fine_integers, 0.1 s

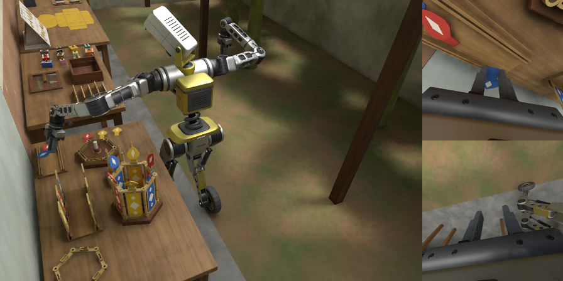R 345 -436 296, 0 0 -100, -100 9 0, 39. L 109 721 93, -16 39 -90, -95 -32 3, 23. Base. Camera -1370 711 1233, 65 -42 -63, -50 -86 5
34465,-43631,29636,-21195,23179,21,3891,10890,72137,9329,-23160,16800,5470,2335,0,0,0

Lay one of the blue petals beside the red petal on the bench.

34464,-43633,29632,-21196,23178,21,3891,11344,71861,9333,-22319,17696,5299,1853,3,0,-1
